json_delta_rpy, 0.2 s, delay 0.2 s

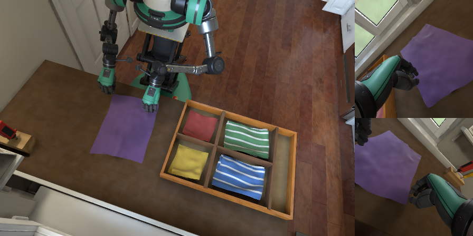R 495 -112 799, 0 1 -100, 100 6 0, 6, tips 15 36 125, 21 57 125, 4 57 125, -13 58 121, -27 60 109. L 526 104 802, 0 0 -100, -100 6 0, 7, tips 15 -36 125, 21 -57 126, 4 -58 126, -13 -58 122, -28 -60 109. Base. Camera 1053 355 1764, -47 -8 -88, -30 95 7

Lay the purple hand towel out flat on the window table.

{"right": {"position": {"x": 6.6, "y": 4.5, "z": -17.3}, "rotation": {"roll": -0.1, "pitch": 0.2, "yaw": -0.8}}, "left": {"position": {"x": -9.8, "y": 1.3, "z": -19.1}, "rotation": {"roll": 0.0, "pitch": 0.0, "yaw": 1.1}}}
